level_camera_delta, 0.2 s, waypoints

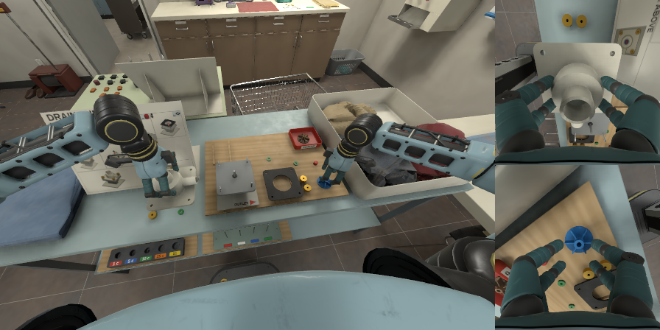R 299 516 325, 0 100 2, -39 1 -92, 38, tips 18 -27 131, 19 27 131, -19 27 131, -19 -27 131. L -226 412 234, 0 100 0, -15 0 99, 60, tips 19 38 125, 19 -38 126, -19 -38 123, -19 38 123. Base. Head -9 54. Camera 583, 0 81 58, 100 0 0

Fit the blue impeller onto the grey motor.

R500509496499498500499t500500500i500500500m500500500r500500500 L500500501500500500485t499483497i499529492m499529491r499471491 B500500500
